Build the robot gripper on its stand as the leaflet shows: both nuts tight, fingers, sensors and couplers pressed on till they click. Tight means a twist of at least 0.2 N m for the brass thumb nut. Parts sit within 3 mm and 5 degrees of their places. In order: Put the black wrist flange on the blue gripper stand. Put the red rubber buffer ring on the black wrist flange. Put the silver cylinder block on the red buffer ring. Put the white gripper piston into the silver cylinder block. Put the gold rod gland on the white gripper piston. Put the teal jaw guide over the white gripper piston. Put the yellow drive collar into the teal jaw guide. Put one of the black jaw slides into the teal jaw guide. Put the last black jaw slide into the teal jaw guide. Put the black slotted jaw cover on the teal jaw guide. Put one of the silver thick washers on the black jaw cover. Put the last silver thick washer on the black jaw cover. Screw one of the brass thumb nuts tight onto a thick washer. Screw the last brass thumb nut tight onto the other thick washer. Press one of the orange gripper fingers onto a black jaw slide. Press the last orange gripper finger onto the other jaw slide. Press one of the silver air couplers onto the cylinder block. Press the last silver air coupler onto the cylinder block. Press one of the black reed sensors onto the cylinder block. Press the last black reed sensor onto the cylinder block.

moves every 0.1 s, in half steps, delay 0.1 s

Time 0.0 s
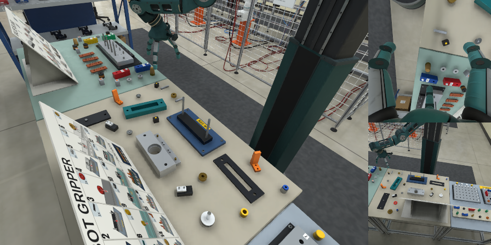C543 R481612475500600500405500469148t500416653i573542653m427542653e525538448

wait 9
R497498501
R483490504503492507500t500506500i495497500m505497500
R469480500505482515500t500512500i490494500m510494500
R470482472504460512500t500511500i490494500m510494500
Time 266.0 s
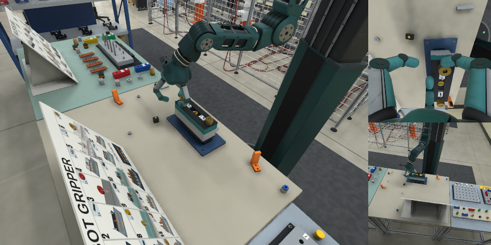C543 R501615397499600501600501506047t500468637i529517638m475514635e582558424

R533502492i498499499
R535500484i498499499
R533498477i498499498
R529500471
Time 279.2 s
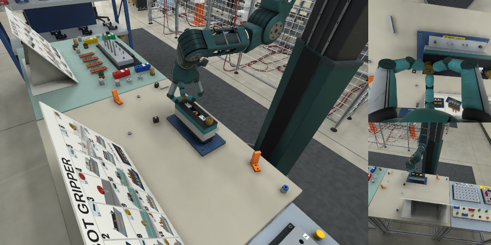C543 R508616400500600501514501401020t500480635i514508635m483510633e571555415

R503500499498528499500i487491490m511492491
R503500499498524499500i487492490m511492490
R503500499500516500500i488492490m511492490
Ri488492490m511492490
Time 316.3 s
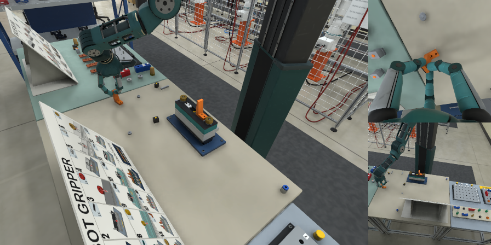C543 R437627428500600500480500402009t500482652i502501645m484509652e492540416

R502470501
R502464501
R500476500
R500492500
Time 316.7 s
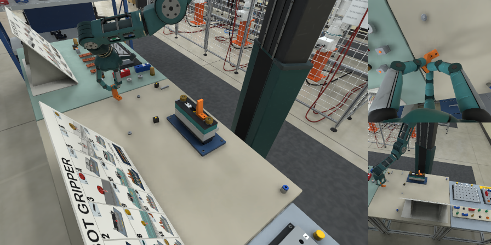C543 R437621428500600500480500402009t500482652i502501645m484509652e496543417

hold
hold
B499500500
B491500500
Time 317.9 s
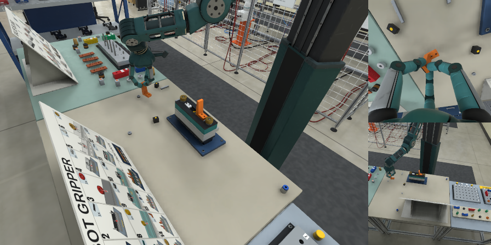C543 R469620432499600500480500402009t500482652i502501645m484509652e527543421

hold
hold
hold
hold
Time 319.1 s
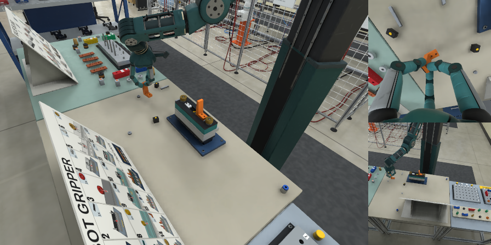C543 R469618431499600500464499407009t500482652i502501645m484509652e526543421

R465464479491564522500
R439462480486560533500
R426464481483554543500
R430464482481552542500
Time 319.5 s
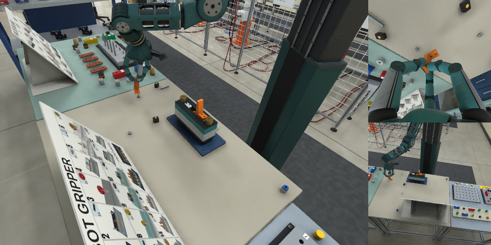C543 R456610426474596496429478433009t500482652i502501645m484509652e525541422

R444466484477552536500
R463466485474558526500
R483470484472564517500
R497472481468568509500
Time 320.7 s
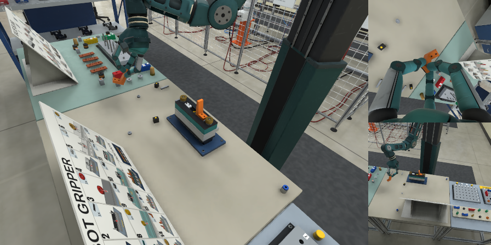C543 R458593408458591496441476577009t500482652i502501645m484509652e537549426

R574490465470550473500m515490492
R587494466475552471500m515490491
R597498468480552468500m515490491
R603502475489546469500m515490491
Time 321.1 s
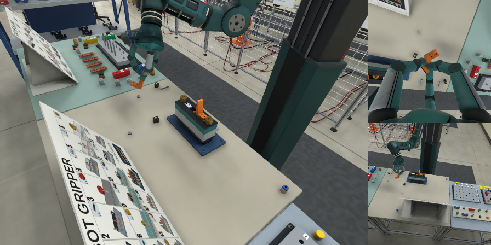C543 R477591401476597491474502597009t500482652i502501645m484509652e550555425

R604504482496540468500m515490492
R606508485502538468500m515490492
R603510486508542471500m515490492
R590510480507552477500m515490491
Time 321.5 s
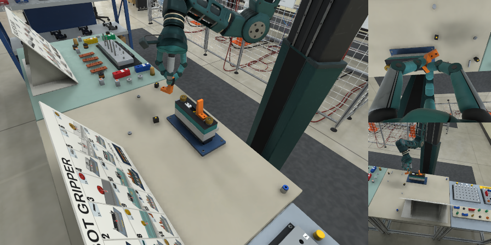C543 R501593397496600497506504600009t500482652i502501645m484509652e566558425

R575512474506558485500m515490491
R551522475503546493500m515490491
R526528483502530496500m515490492
R510524491501518498500m514490492
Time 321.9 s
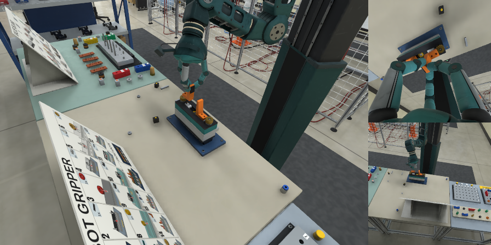C543 R513597392503600500539499592009t500482652i502501645m484509652e578559427

R504514495498508499500m514490492
Rm515490491
Rm515490491
Rm514490492
Rm514490492
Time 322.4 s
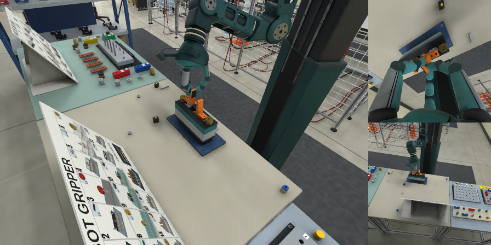C543 R513599392504600499543499590009t500482652i502501645m484509652e580559427

Rm514490492
Rm514490492
R500500500502502501500m514490492
Rm514490492
R500500500500500500500m514490492
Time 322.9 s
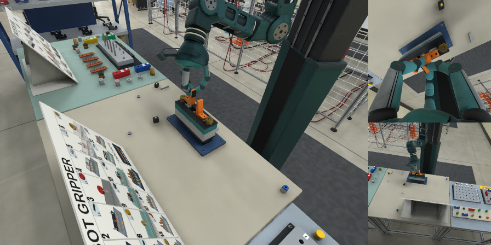C543 R513599392503600500543499590009t500482652i502501645m484509652e580559427

Rm514489492
Rm514489492
R500508500500498500500m514489492
R497514501498496499500m514489492
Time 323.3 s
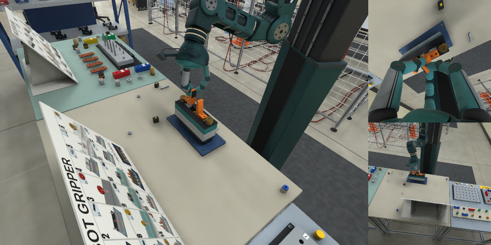C543 R513600392503600500543499590009t500482652i502501645m484509652e580559427

R499512502m514489492
R500506500m514489492
R500506500m514489491
R500506500m514489491
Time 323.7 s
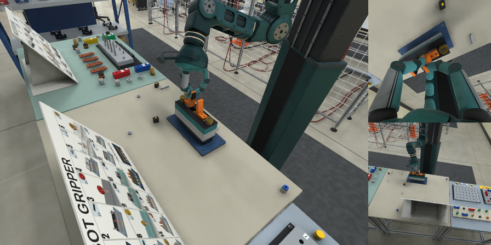C543 R513602392504600499542500591009t500482652i502501645m484509652e580559427

R500506500m514489492
R500508500m514489492
R500506500m514489492
R500504500m514489492
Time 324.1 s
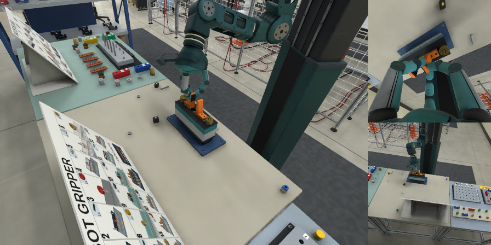C543 R513603392504600499542500591009t500482652i502501645m484509652e580559428

R500506500m514489492
R500508500m514489492
Rm514489492
Rm514489492
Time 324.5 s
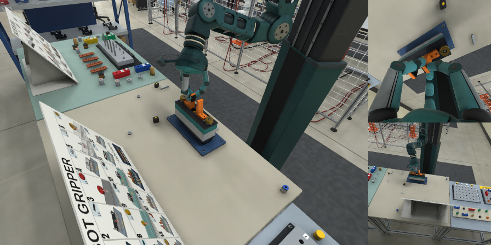C543 R513604392504600499542500591009t500483652i502501645m484509652e580559428

Rm514489492
Rm514489492
Rm514489492
Rm514489492
Rt500509496m511492494
R499502502t500503499m504497498
Rt500499500i501500500m499500500
R500502500t500499500i501501500
Rt500498500i502501501m499501500
R500500500t500498500i503502501m498501500
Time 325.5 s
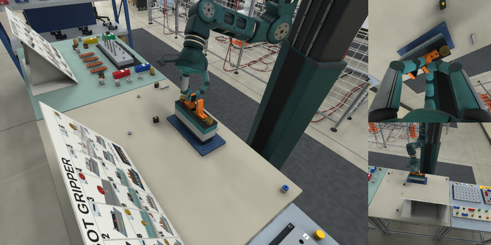C543 R513604392504600499542500591012t500480652i503502645m482510652e580559428

Rt500495500i508505502m496503500
Rt500494500i512507505m495503500
Rt500497500i513507505m497502500
R500494500t500499500i510506505
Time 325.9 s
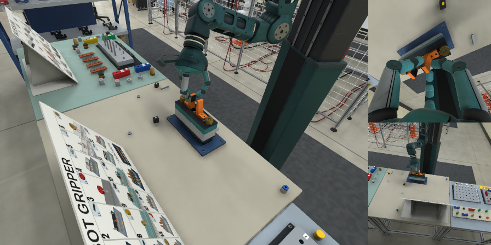C543 R513604392504600499542500591028t500475652i514508649m478513652e580559428

R500484500i507504503
R500476500
R503470499500498500500
R517466485499484502500i502501500
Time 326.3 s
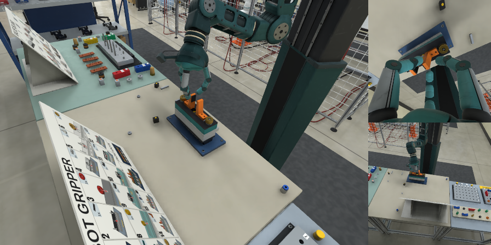C543 R514599392504600499541500591033t500475652i521512652m478513652e580559427

R532468468498466506500
R552480452497448507500
R566494443496434509500
R571500436495426511500
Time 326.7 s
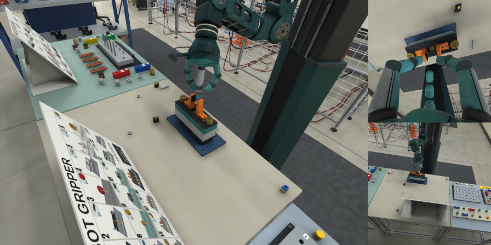C543 R524594382498600497505503600034t500475652i522513652m478513652e582559429

R572500434495424511500
R573500432498424510500
R573502432500424511500
R575502431499424513500
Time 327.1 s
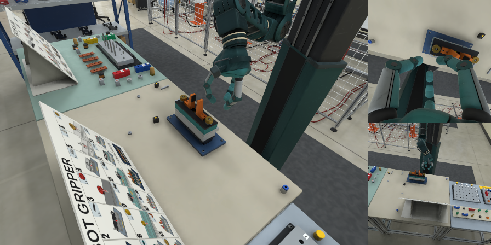C543 R540594368491599494450501586034t500475652i522513652m478513652e580559430

R575500431501424513500
R578500430503424514500
R579502427503426514500
R580506425505426515500
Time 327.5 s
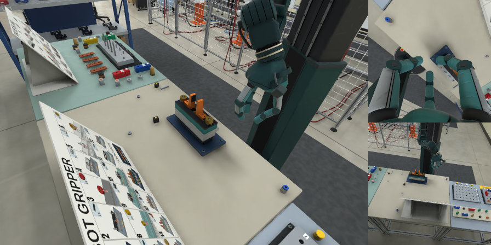C543 R557594352484598489411491546034t500475652i522513652m478513652e575559423

R580514425508426518500
R579536428507428520500
R574558435507430520500
R561580445510436519500
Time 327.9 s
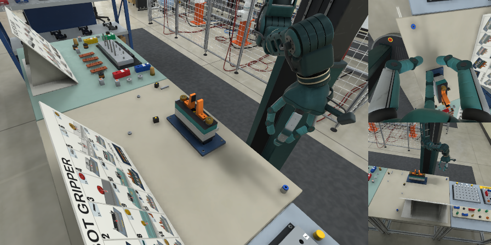C543 R573602337476596484404475492034t500475652i522513652m478513652e575557409

R549592455510444519500
R540592465507452516500
R534584470506460513500
R521564480504474510500
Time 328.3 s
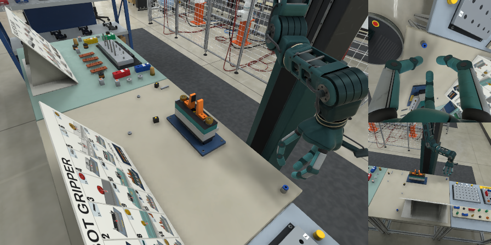C543 R583622328470593480418464456034t500475652i522513652m478513652e579554397

R511544489502484505500
R506526496
R503514499500498500500
hold
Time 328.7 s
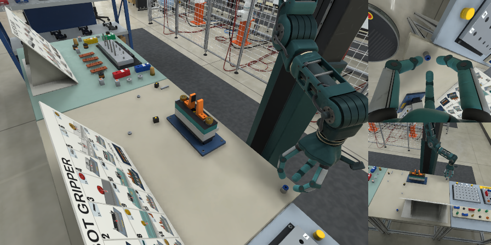C543 R585628326469593479422462450034t500475652i522513652m478513652e581552393

hold
hold
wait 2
R499518502t500501500i499500500m501499500
R497536501502500501500t500503499i496498499m505497499
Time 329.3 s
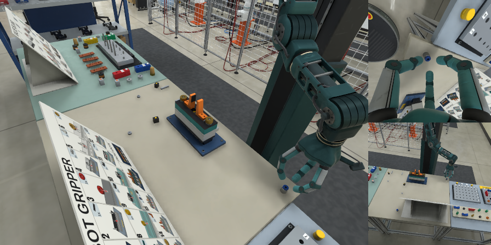C543 R585629326469593479422462450034t500475652i522513652m478513652e581552393

R498538499t500501500i499499500m501499500
R500530500t500502499i498499499m502499499
R500518500t500506498i493496497m507496497
Rt500499500i501500500m500500501
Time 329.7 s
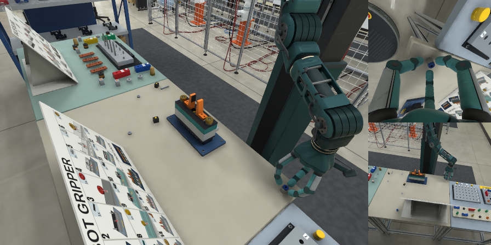C543 R584637326468593480422462449028t500477651i520511651m481511652e581550389

Rt500503500i496498499m505497499
Rt500507498i491495497m509495496
Rt500511496i486492494m514492493
Rt500497502i504502503m495503502
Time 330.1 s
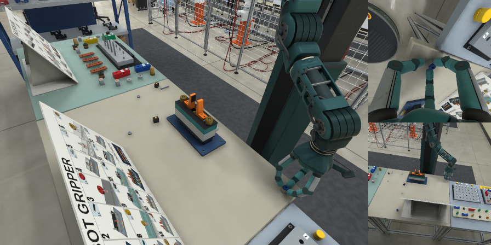C543 R584637326468593480422462449015t500484650i514508650m487508650e581550389

Ri507504504m492504504
Rt500494503i503502502m496502502
R500500500500498500500t500504499i494497498m506497498
Rt500509497i487493494m513492494
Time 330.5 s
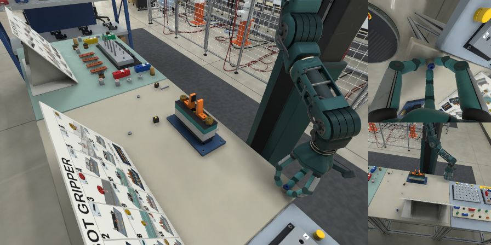C543 R584637326468593480422462449024t500480652i518510653m482510652e581550389

R500500500500500500500t500510496i487492493m514492493
R500500500500502500500t500508497
Ri490494495
R500500500500498500500m510494495
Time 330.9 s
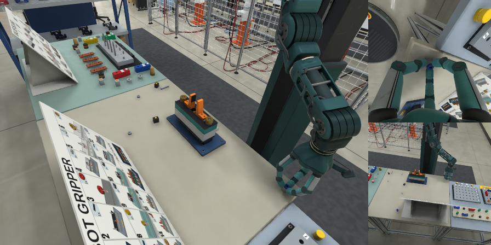C543 R584637326468593480422463449012t500485651i513507650m488507650e581550389

R500500500500500500500
hold
hold
R500498500
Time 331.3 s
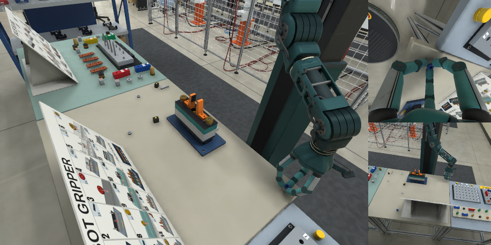C543 R584637326468593480422463449012t500485651i513507651m488507651e581550389

R500492500
R500482500
R500470500
R500464500
